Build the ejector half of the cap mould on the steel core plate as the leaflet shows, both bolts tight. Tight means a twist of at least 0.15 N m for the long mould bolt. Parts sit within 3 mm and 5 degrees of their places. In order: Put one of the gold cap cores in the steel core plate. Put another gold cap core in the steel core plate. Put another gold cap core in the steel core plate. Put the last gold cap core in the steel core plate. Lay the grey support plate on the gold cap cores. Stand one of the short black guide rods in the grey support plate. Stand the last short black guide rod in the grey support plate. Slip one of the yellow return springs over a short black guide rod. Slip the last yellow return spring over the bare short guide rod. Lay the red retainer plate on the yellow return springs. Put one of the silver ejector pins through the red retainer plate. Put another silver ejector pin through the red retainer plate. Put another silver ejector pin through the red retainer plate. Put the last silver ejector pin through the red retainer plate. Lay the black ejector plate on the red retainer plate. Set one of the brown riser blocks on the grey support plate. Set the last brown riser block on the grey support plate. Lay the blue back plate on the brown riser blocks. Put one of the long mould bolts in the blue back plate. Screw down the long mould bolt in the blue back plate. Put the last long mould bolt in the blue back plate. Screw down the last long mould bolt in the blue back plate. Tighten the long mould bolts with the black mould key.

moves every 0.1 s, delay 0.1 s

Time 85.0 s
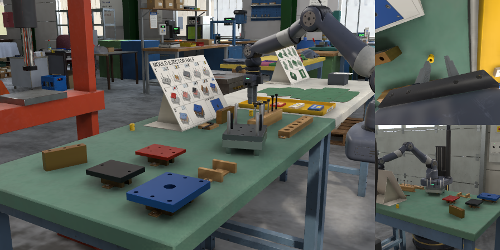C514 R574594712501600500554500584037e624501651

R501505503
hold
hold
hold
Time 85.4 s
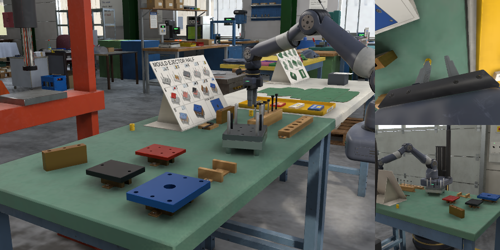C514 R574597714501600500554499584037e623504653

hold
hold
R501499498
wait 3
R498499491
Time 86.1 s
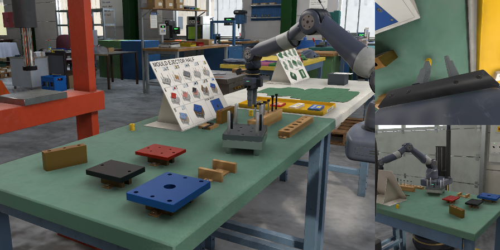C514 R574596714501600500554499584037e623504652

R497499483
R496499479
R497501482
R498506489
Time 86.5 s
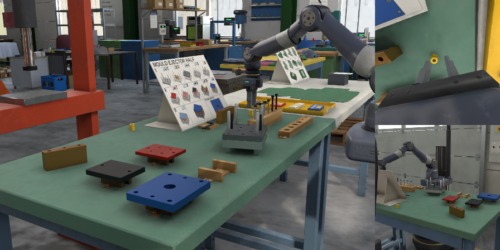C514 R573597707501600500554499584037e623500649

R500512496
R501514499
R501512500
R501508500
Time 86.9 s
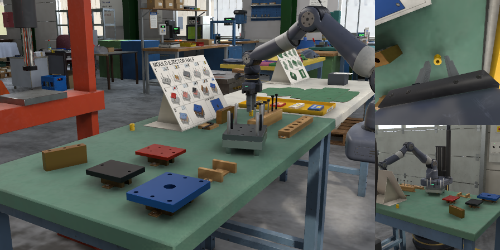C514 R572602705501600500554499584037e621501649

R501505499
R501503499
hold
hold
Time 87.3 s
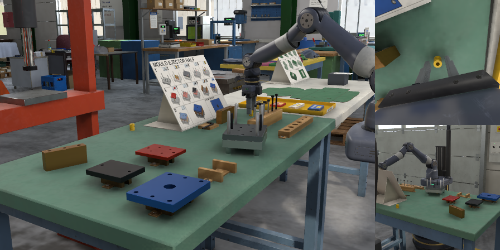C514 R572604705501600500554499584037e621502650

R500499500500500500474
hold
hold
R501499499
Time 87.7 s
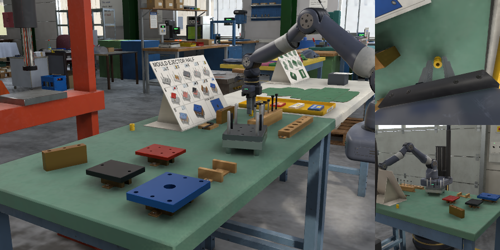C514 R572604705501600500554499584022e621503650

hold
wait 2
R501496500500500500504
R501492500
R501486500
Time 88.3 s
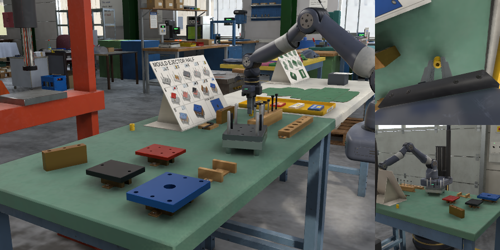C514 R572604705501600500554499584019e621502650

R501481499
R501482499
R501486500
R501493500
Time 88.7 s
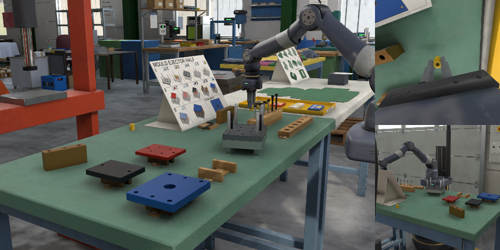C514 R572597705501600500554499584019e622499648

hold
hold
R499491495
R497484487
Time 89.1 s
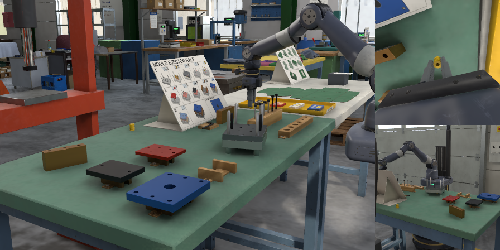C514 R572595705501600500554499584019e622499648

R494479473
R490478460499499500500
R488478453
R487481451500499500500
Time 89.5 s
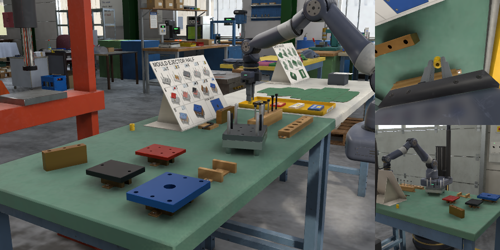C514 R568586693501600500553500585019e623491641

R487484451500499500500
R487484450
R488485450499499500500
R488486450
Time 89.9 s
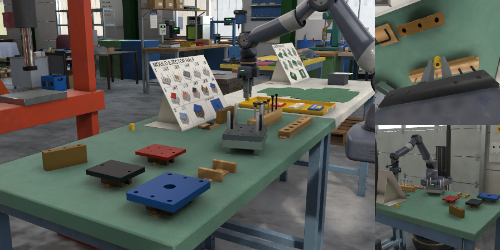C514 R561579671501600501552499585019e623483628

R487487450500499500500
R487488450500498500500
R488488451
R487488450
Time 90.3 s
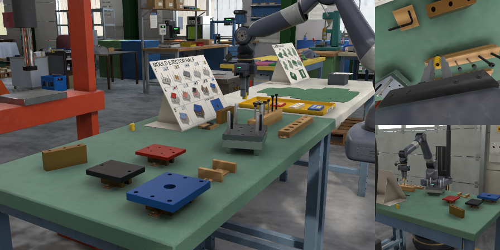C514 R555574650501600501550499586019e623478617

R487489449499499500500
R487489451
R487489450
R487490449500499500500
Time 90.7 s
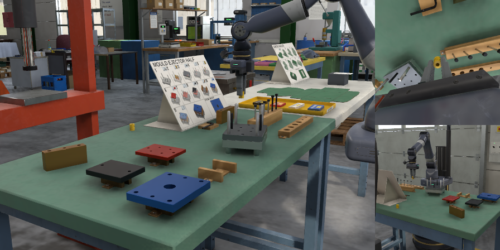C514 R548569628501600500549499587019e623476607

R487490448500498500500
R487491450
R487492450499499501500
R487494450
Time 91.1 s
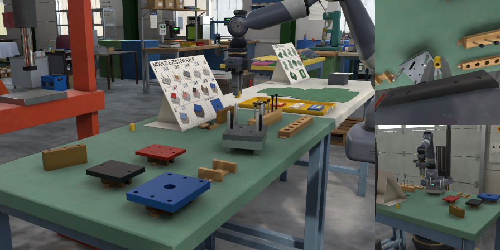C514 R542566606501600501548499588019e621476598

R487497451499499500500
R488501453
R492506465500499500500
R496509481
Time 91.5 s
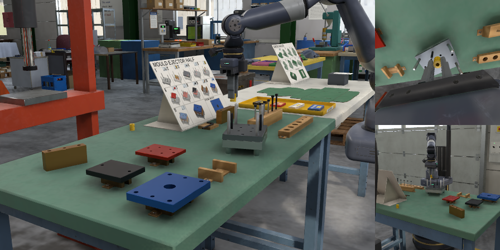C514 R536566585501600501547499588019e617478590

R499507492
R500502498
hold
hold
hold
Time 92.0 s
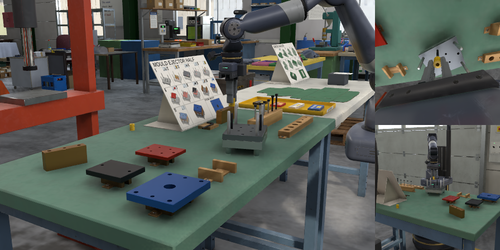C514 R535568582501600501546499589019e614480588

hold
R502499501
hold
hold
R501499501
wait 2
R501504501
R501510500
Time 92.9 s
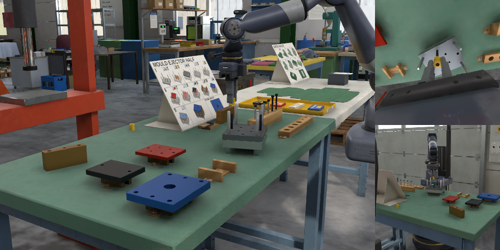C514 R535568582501600501546499589019e615480588

R502512500
R502511500
R501509501
R501507501
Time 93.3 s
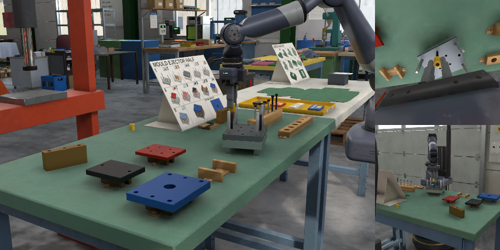C514 R535573582501600501546499589019e613481588

R501505500
R501504500
hold
hold
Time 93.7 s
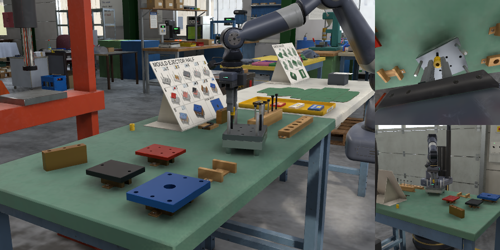C514 R535576582501600501546499589019e612482587

hold
R501505500
R501512500
R501518500
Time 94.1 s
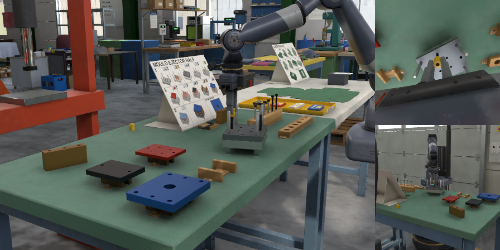C514 R535578582501600501546499589019e612482587

R501519501
R501517501
R502512500
R501508500
